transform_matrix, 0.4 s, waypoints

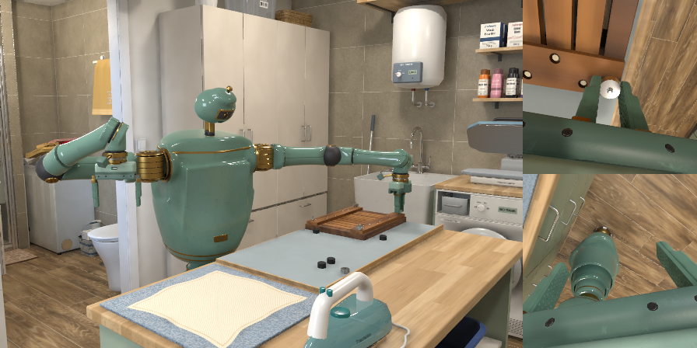R 267 -420 212, 0 0 -100, -50 -87 0, 110. L 401 721 64, 0 0 -100, -20 98 0, 23. Base. Camera 1646 -877 497, -81 58 -14, 58 81 0
right matrix: 0.866 -0.501 -0.001 0.267 -0.501 -0.866 -0.001 -0.420 0.000 0.001 -1.000 0.212; gripper: 0.110
left matrix: -0.980 -0.198 0.000 0.401 -0.198 0.980 0.003 0.721 0.000 0.003 -1.000 0.064; gripper: 0.023
base: 0.000 0.000 0.000

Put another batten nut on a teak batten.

left matrix: -0.979 -0.206 0.000 0.400 -0.206 0.979 0.003 0.721 0.000 0.003 -1.000 0.063; gripper: 0.038
